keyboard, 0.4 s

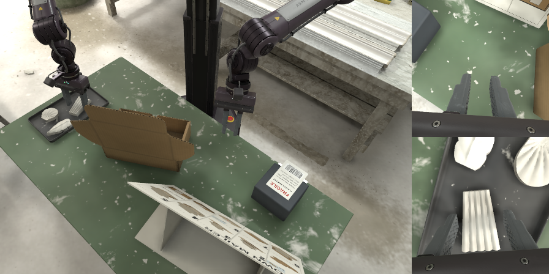R -450 845 766, -6 98 -18, -95 0 30, 58. L 91 718 559, -9 90 -43, -98 0 21, 24. Base. Camera 1690, 2 80 59, 100 -3 0

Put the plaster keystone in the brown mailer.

R> f5 x21
